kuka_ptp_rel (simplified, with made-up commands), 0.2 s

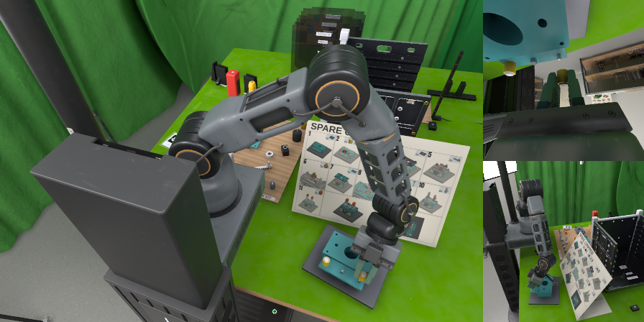R joints 81 51 106 -44 46 -30, 33 -401 112, -52 12 -84, -23 -97 0, 17. Torso joints 592. Base. Camera -363 -300 851, 63 31 -71, 37 -93 -7

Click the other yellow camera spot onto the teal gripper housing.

PTP_REL {A1 0.01, A2 1.48, A3 -0.71, A4 -0.55, A5 -0.55, A6 0.76}
GRIP(0.0)
